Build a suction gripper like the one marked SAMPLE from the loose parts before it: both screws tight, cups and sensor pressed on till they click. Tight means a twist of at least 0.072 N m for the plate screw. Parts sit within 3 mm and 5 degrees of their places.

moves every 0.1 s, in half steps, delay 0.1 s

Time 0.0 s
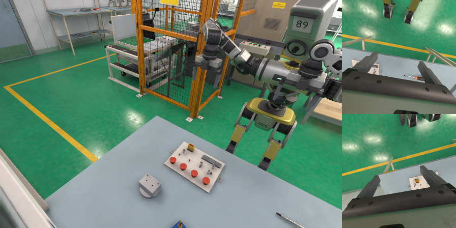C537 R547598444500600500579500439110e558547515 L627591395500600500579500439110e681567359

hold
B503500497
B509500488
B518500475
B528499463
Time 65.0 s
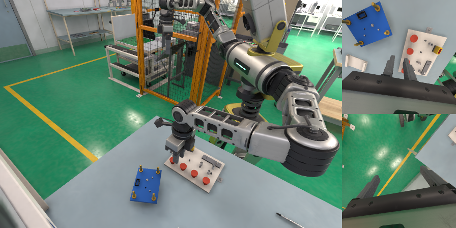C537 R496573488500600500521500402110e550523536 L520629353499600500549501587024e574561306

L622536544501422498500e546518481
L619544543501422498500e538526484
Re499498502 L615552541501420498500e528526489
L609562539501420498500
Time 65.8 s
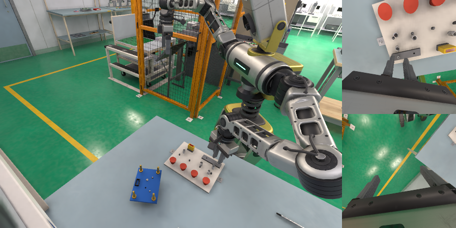C537 R496573488500600500521500402110e550523536 L559650367500600500447500585024e583574303

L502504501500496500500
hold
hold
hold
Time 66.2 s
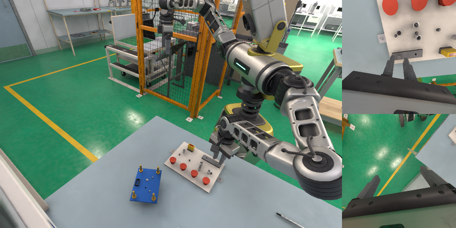C537 R496573488500600500521500402110e550523536 L560651367500600500445500584024e583574303

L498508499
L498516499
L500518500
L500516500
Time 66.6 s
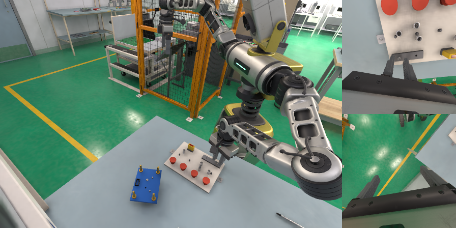C537 R496573488500600500521500402110e550523536 L559653367500600500445500584024e583575303

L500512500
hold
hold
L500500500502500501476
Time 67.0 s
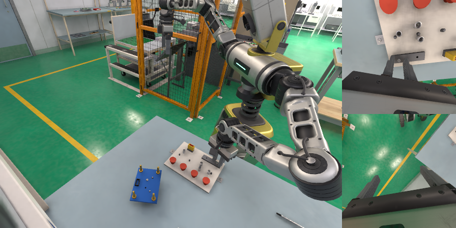C537 R496573488500600500521500402110e550523536 L559655367500600500445501584024e582576304

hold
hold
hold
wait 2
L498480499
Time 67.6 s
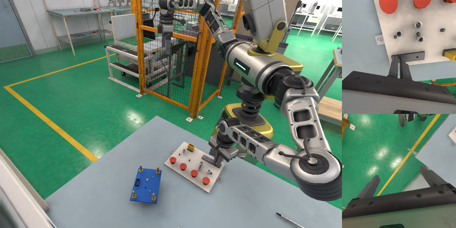C537 R496573488500600500521500402110e550523536 L559655367500600500445500584007e583576303

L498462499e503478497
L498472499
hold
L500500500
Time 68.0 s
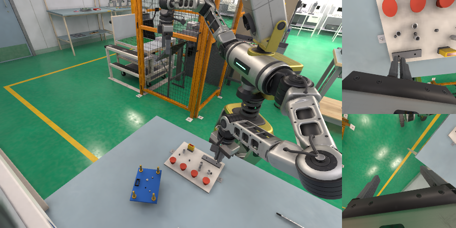C537 R496573488500600500521500402110e550523536 L559650367500600500445500584007e583573303

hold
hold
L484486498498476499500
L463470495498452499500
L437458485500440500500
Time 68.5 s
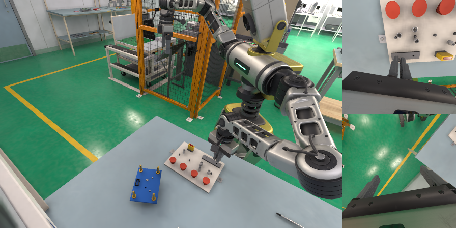C537 R496573488500600500521500402110e550523536 L555647367500600500431500573007e582572303

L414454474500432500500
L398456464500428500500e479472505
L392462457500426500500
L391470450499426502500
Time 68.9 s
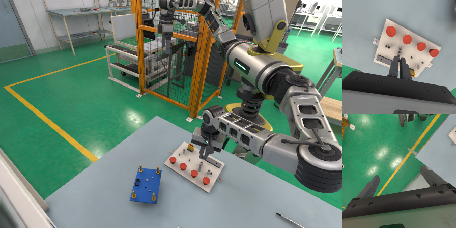C537 R496573488500600500521500402110e550523536 L534637359501600500404501526007e578567304

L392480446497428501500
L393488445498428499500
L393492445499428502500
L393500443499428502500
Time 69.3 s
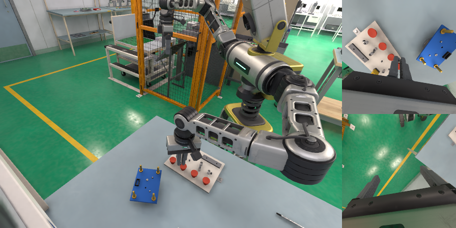C537 R496573488500600500521500402110e550523536 L510634347501600500404501471007e570567308

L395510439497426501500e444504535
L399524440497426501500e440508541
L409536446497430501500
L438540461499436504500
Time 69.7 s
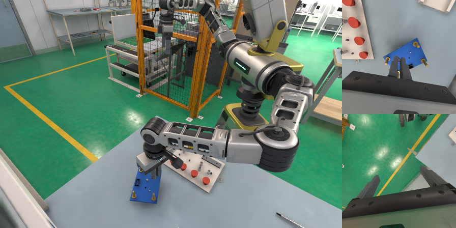C537 R496573489500600500521500402110e550524536 L489638335502600500434501425007e557569317

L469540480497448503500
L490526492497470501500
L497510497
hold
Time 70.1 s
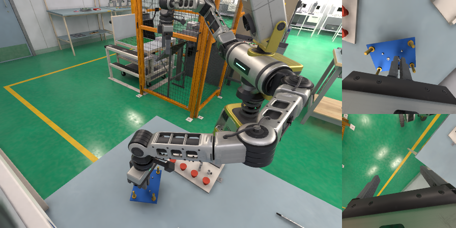C537 R496573488500600500521500402110e550524536 L485643332500600500455500411007e554572320

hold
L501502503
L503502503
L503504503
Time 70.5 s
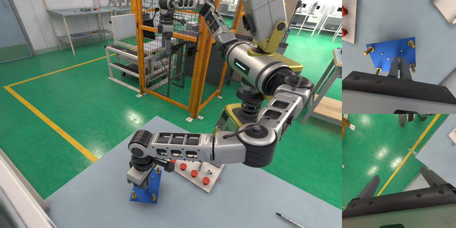C537 R496573488500600500521500402110e550524536 L485644332500600500455500411007e554572320

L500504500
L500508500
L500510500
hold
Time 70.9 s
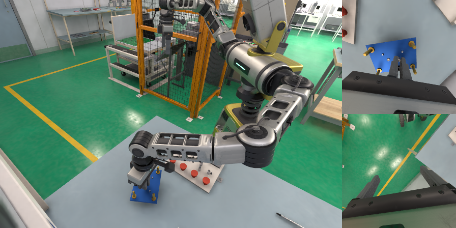C537 R496573488500600500521500402110e550524536 L485645332501600499455500411007e553573320

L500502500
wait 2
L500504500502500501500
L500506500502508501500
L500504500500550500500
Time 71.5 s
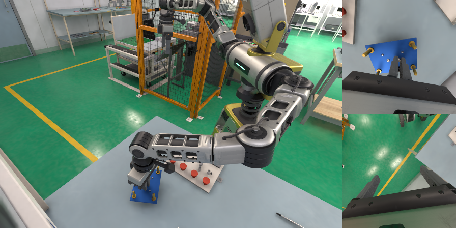C537 R496573489500600500521500402110e550524536 L485646332500600500454500411007e554574320

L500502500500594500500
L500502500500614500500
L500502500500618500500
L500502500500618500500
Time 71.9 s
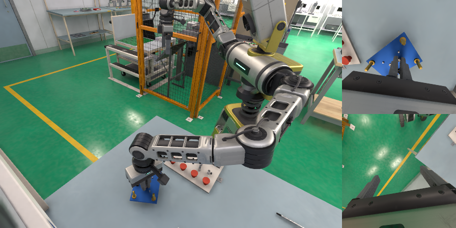C537 R496573488500600500521500402110e550524536 L485646332500600500408500461007e554574320

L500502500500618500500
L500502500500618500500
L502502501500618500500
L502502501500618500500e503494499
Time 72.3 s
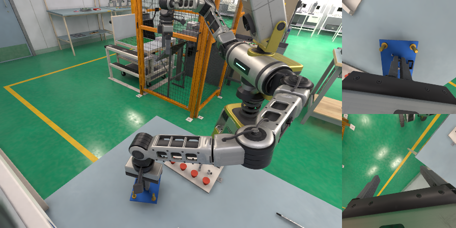C537 R496573489500600500521500402110e550524536 L485646332500600500412500548007e554574320

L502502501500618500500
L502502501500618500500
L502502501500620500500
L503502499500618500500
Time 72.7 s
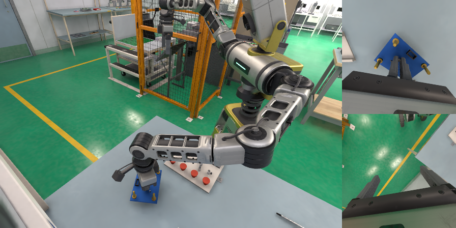C537 R496573489500600500521500402110e550523536 L485646332500600500483500598007e554574320

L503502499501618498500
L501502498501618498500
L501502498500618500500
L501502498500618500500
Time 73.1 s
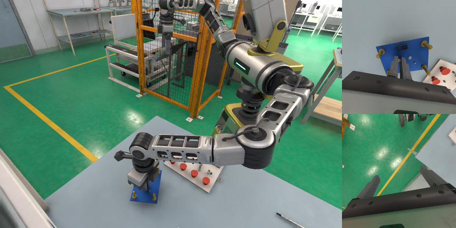C537 R496573489500600500521500402110e550523536 L485646333500600500566500575007e554574320

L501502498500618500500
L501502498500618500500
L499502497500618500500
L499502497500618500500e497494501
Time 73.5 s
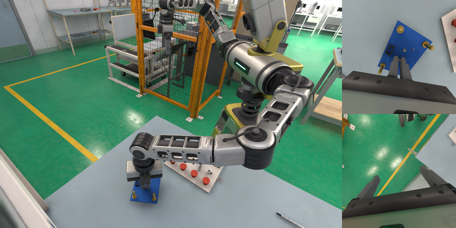C537 R496573489500600500521500402110e550523536 L485646333500600500600500495007e554575320

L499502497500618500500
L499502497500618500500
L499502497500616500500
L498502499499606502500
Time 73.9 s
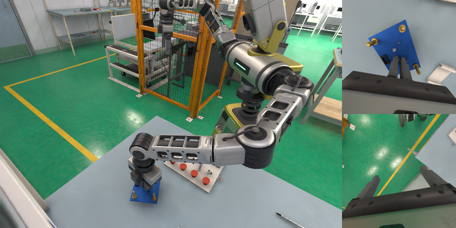C537 R496573489500600500521500402110e550523536 L485646332500600500559500419007e554574320

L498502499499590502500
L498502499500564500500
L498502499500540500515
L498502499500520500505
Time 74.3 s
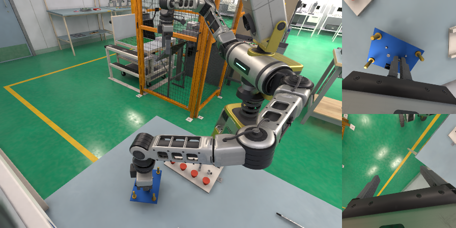C537 R496573489500600500521500402110e550523536 L485646332500600500503500400007e554574320

hold
hold
L499498502500490500500
L499498502500450500500
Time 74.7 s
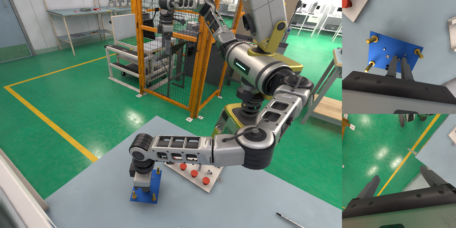C537 R496573488500600500521500402110e550523536 L485647332500600500499500400012e554574320

L500496500499406502500
L500498500500386500500
L498500499500382500500
L500500500500382500500e500494500
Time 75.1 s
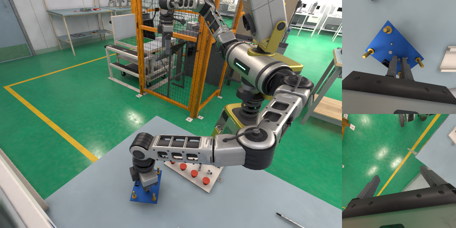C537 R496573488500600500521500402110e550523536 L485646332500600500563500422012e554575320

L500500500500382500500
L500500500500382500500
L500500500500382500500
L500500500500382500500
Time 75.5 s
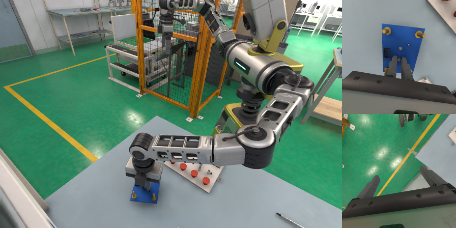C537 R496573488500600500521500402110e550523536 L485646332500600500600500501012e554574320

L500500500500382500500
L500500500500382500500
L500500500500382500500
L500500500500382500500e496494500
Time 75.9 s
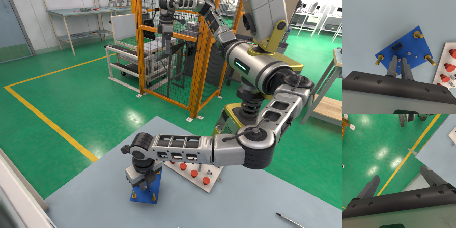C537 R496573488500600500521500402110e550523536 L485646332500600500562500579012e554574320

L500500500500382500500
L500500500500382500500
L500500500500382500500
L500500500500382500500
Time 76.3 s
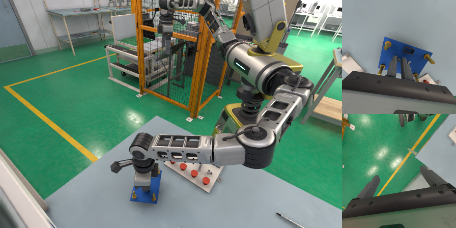C537 R496573489500600500521500402110e550523536 L485646332500600500477500597012e554574320

L500500500500382500500
L500500500501382498500
L500500500501380498500
L500500500500382500500
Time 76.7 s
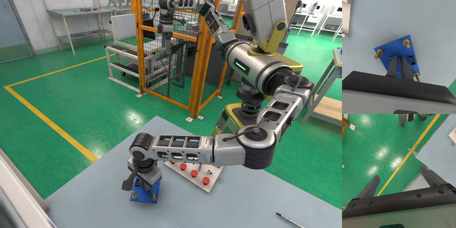C537 R496573488500600500521500402110e550523536 L485646332500600501410500543012e554574320

L500500500498382499500
L500500500500382500500e500494500
L499500502500382500500
L500500500500382500500
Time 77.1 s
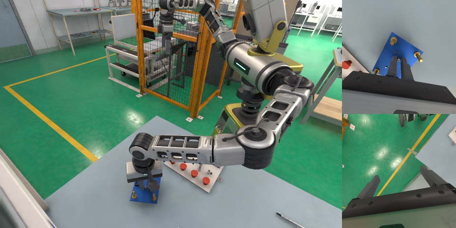C537 R496573488500600500521500402110e550523536 L485646332500600500410500456012e554573320

L500500500500390500500
L500500500500432500500
L502500501500476500500
hold
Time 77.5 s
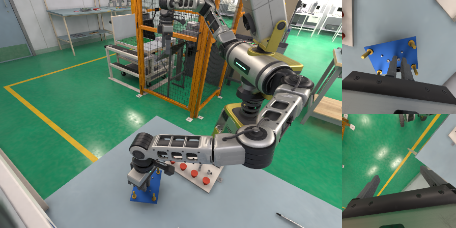C537 R496573488500600500521500402110e550523536 L485646332500600500454500411012e554574320

hold
hold
L501502498501500498488
hold
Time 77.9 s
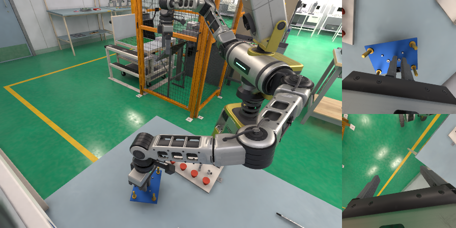C537 R496573488500600500521500402110e550523536 L485647332500600500454500411012e554574320

L500500500500500500500
hold
L498500499500508500500
L498500499500550500500
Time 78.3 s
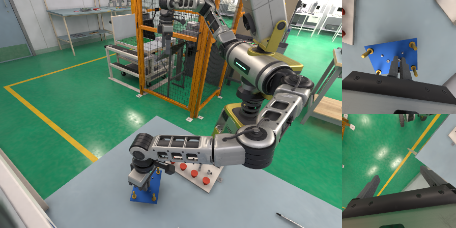C537 R496573488500600500521500402110e550523536 L485647332500600500452500412007e554574320

L500500500500594500500
L500500500500614500500
L500500500500618500500
L500500500500618500500
